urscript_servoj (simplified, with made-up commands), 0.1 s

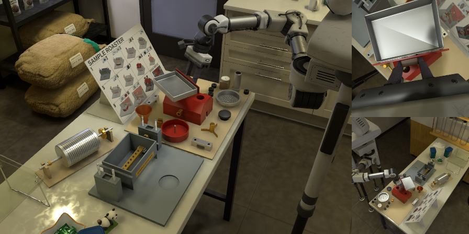R joints 66 105 -78 118 -68 75 -12, 681 33 187, 14 30 -94, 91 -42 0, 39. Torso joints 684. Base. Camera 67 1081 947, 43 -66 -62, -84 -55 0
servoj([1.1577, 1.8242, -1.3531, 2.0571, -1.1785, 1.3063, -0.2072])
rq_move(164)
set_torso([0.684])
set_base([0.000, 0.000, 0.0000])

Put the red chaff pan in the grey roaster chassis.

servoj([1.1056, 1.8965, -1.3335, 2.1816, -1.2102, 1.2207, 0.1182])
rq_move(253)
